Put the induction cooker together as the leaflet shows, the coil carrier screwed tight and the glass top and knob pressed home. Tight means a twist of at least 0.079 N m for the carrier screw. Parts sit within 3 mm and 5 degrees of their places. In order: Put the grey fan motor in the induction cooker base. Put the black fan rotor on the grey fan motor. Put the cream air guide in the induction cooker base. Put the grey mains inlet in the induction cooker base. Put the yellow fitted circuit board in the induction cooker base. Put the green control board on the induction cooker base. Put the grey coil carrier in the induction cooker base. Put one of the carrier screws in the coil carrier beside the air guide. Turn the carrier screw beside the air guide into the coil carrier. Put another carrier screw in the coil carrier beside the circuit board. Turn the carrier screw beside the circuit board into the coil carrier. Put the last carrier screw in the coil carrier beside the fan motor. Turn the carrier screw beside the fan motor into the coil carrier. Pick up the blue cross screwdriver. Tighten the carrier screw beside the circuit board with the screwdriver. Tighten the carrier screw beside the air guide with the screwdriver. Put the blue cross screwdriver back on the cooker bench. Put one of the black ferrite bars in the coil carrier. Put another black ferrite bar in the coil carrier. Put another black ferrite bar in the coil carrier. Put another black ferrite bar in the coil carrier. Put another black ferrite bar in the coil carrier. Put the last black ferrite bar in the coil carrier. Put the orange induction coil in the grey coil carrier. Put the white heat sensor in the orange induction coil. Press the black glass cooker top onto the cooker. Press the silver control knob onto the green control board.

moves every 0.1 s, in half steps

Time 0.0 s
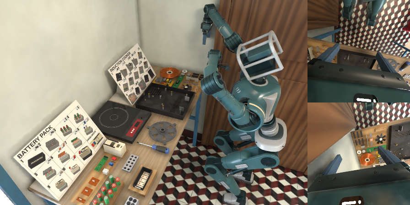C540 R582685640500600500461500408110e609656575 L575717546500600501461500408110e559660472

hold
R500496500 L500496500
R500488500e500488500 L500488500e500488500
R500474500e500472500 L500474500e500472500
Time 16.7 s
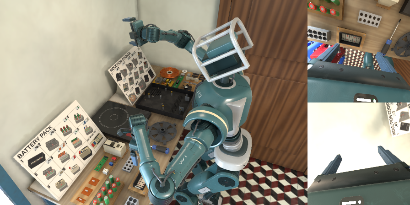C540 R458623542437521574516598486110e532642559 L475726423500600500539500592110e499683354

R506534513487516531500e518484511
R507534517487516529500e516486509
R508534519489516527500e516486509
R508536523489516527500e516486509
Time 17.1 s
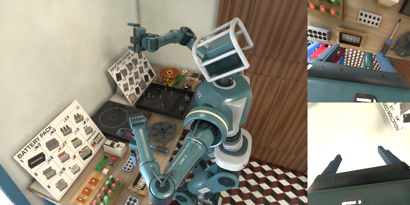C540 R460631546442515580493597477110e535639561 L475726423500600500539500592110e499683354

R509536525489514527500e516488509
R511534526490512524500e516490509
R513532528492512522500e516490507
R514532530492512522500e514490508
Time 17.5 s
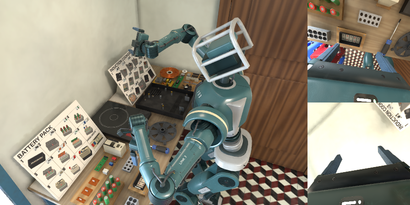C540 R462639552448510585472592472110e539637563 L475726423500600500539500592110e499683354

R514530530491512520500e511490506
R513530528491512520500e511492506
R513528528493510518500e511492504
R515524528493510518500e511494506
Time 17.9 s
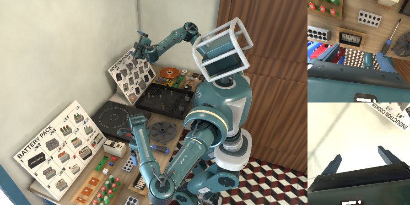C540 R465645558454508589456585470110e542635565 L475726424500600500539500592110e499683354

R515522526493510516500e511494506
R513522524494508513500e509494504
R512518522496508513500e509494504
R512516520496508511500e507496503
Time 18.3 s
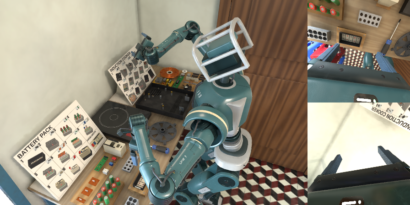C540 R468650564459507591445577469110e544634566 L475726424500600500539500592110e499683354

R511514516498506509500e507498503
R511512514498504509500e507498503
R508510511497504507500e505498503
R506506509499504504500e502498502
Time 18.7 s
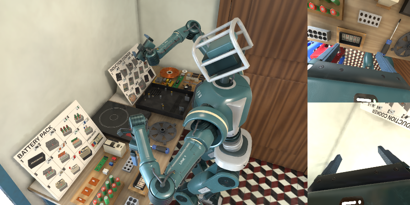C540 R470653567463507592439573470110e545633567 L475726423500600500539500592110e499683354

R503504508e502498502
R503502504498500502500e502498502
hold
R500502500500500500500
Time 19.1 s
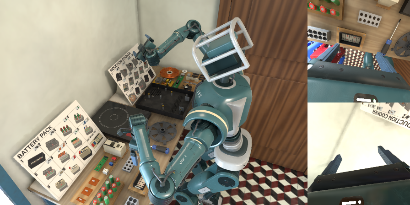C540 R471653568463507593437572470110e545633567 L475726424500600500539500592110e499683354

hold
hold
hold
R498500500
R492502501500496500500
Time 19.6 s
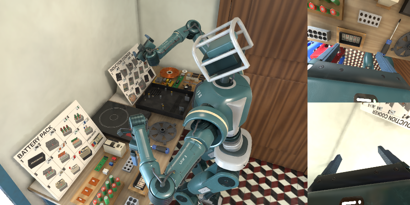C540 R471653568463506593437572470110e545633567 L475726423500600500539500592110e499683354

R484504503498492500500
R476506504496488501500
R469506506496484501500e504518520
R463508507498480502500e505524526
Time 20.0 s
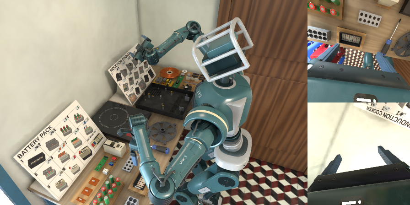C540 R465655569454508588441571462110e546635569 L475726423500600500539500592110e499683354

R459508508498476502500e507526527
R454506506498472502500e509528529
R452504507499470504500e512530532
R450504505501466506500e514534534
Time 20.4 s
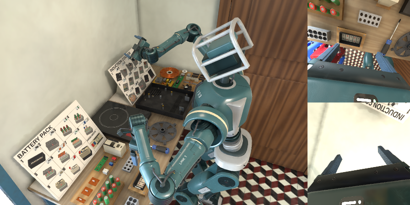C540 R455656570436508576448569449110e547641575 L475726423500600500539500592110e499683354

R450500505505464505500e517538536
R452498505507462505500e519542537
R456494506511462506500e523544538
R465494507516462507500e528548540
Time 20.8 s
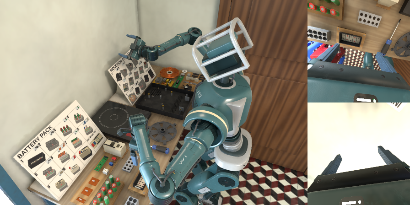C540 R445655571417500556461571441110e551650583 L475726424500600500539500592110e499683354

R471494505522460508500e534550539
R480494504526460507500e537550536
R489498506531462504500e541552535
R499502506535464504500e545552532
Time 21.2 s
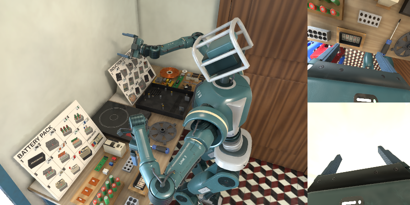C540 R441654573405487529474581448110e559661591 L475726423500600500539500592110e499683354

R509512506541466503500
R519524505545466500500e554550527
R527536505548466497500e557550524
R536550508553468492500e561542519
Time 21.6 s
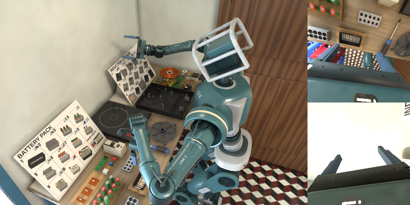C540 R446660574401483499484595474110e570671597 L475726424500600500539500592110e499683354

R545566510557472487500
R553580512556472484500
R560594517557472479500
R568606524558474475500
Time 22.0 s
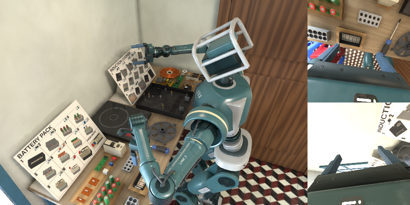C540 R458679578403503475499599516110e585679599 L475726424500600500539500592110e499683354

R577616532557476469500e565518500 Le500498500
R589620538556476463500e564514496
R598624547553478458500e564506494
R608620555549478456500e557502491
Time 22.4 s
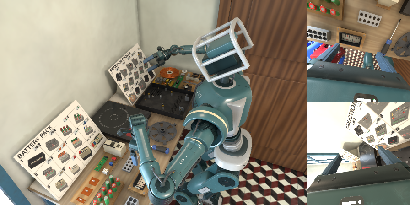C540 R478706587414541468518581556110e599681599 L475726424500600500539500592110e499683354

R617614560544480453500e555498490
R623604562542482452500e551494489
R628592564538484450500e546492487
R632578565533486449500
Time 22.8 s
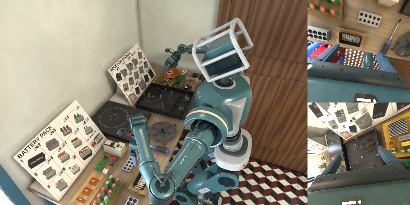C540 R506727602440576477532550580110e611680597 L475726423500600500539500592110e499683354

R632562563529488450500
R629548557526490452500
R621536551520492456500
R612524546517494458500
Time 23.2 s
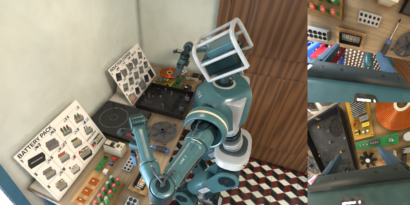C540 R534737614471595490538521590110e620678594 L475726423500600500539500592110e499683354

R601512540513496463500e521482490 Le498500500
R587506533512498467500
R572502525509498474500
R556498518506498479500
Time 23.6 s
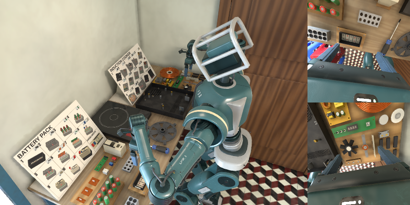C540 R552738621493600498540505592110e624675592 L475726424500600500539500592110e499683354

R541498515505500485500
R526500507502500489500
R511500502
R502500502
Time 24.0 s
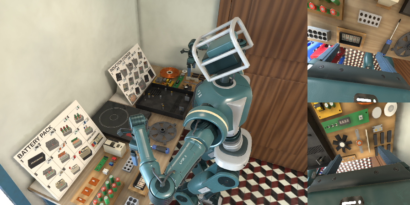C540 R557738623500600499540501592110e625674591 L475726423500600500539500592110e499683354

hold
hold
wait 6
R500518500502500500460
R500538500502500500460
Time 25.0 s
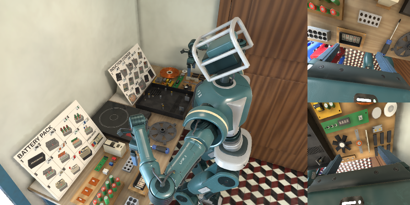C540 R557740623500600500540500592108e625674591 L475726423500600500539500592110e499683354

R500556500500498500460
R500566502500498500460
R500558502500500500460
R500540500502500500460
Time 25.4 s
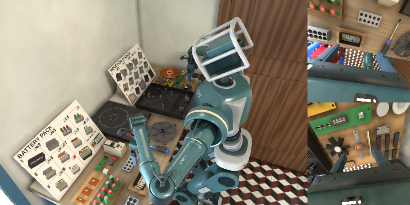C540 R557752623500600500539500592072e622676592 L475726424500600500539500592110e499683354

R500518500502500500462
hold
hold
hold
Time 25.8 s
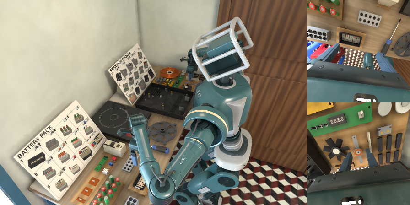C540 R557755623500600500539499592036e622676593 L475726423500600500539500592110e499683354

R500500500
hold
hold
R510500488498498500508
R518502478498496500500
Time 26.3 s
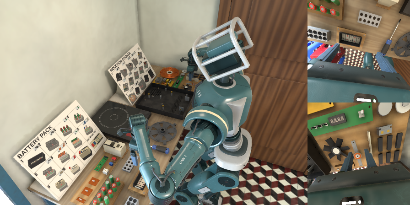C540 R558755622500600500539500592039e623675592 L475726424500600500539500592110e499683354

R522502478498496502500
R519500482498496502500
R510500488
hold
